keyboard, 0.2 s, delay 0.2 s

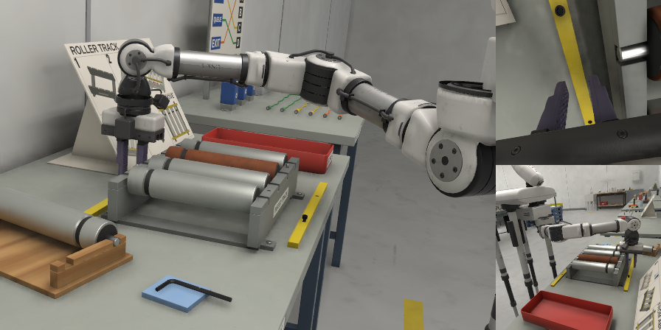R -199 336 1081, 0 100 1, 96 1 -28, 26. Base. Camera 377, 2 27 96, 100 -9 0

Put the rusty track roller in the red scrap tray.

> d8 r42 e7
